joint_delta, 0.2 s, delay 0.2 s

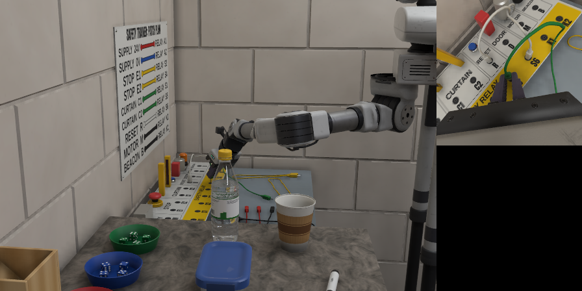R joints -50 90 103 111 -62 -45 -39, 810 -116 78, 51 -35 -79, -56 -83 0, 12. Torso joints 680. Base. Camera 363 1634 641, 23 -94 -25, -97 -24 0

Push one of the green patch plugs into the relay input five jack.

R501488508496515503497488 B500500500
